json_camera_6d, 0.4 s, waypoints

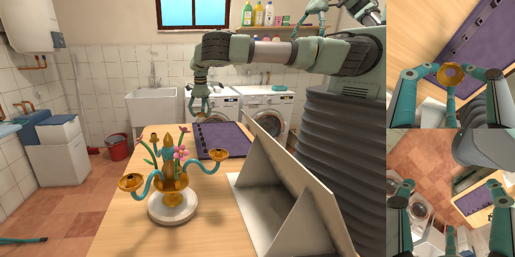R 586 -467 926, 2 93 38, -88 20 -43, 142, tips 0 -82 147, 71 41 147, -71 41 147. L 40 -75 936, 4 90 42, 28 -42 87, 49, tips 0 32 146, 28 -16 146, -29 -16 147. Base. Camera 452, -2 -93 -38
{"right": {"position": [0.586, -0.467, 0.926], "rotation": [0.476, 0.321, -0.819, -0.879, 0.195, -0.434], "gripper": 0.142, "thumb": [0.000, -0.082, 0.147], "index": [0.071, 0.041, 0.147], "middle": [-0.071, 0.041, 0.147]}, "left": {"position": [0.040, -0.075, 0.936], "rotation": [-0.960, -0.087, 0.266, 0.278, -0.417, 0.865], "gripper": 0.049, "thumb": [0.000, 0.032, 0.146], "index": [0.028, -0.016, 0.146], "middle": [-0.029, -0.016, 0.147]}, "base": [0.000, 0.000, 0.000]}

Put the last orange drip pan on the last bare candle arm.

{"right": {"position": [0.586, -0.467, 0.926], "rotation": [0.476, 0.321, -0.819, -0.879, 0.196, -0.434], "gripper": 0.142, "thumb": [0.000, -0.082, 0.147], "index": [0.071, 0.041, 0.147], "middle": [-0.071, 0.041, 0.147]}, "left": {"position": [-0.035, -0.071, 0.792], "rotation": [-0.999, 0.034, -0.027, -0.038, -0.415, 0.909], "gripper": 0.034, "thumb": [0.000, 0.021, 0.143], "index": [0.015, -0.009, 0.141], "middle": [-0.015, -0.008, 0.142]}, "base": [0.000, 0.000, 0.000]}
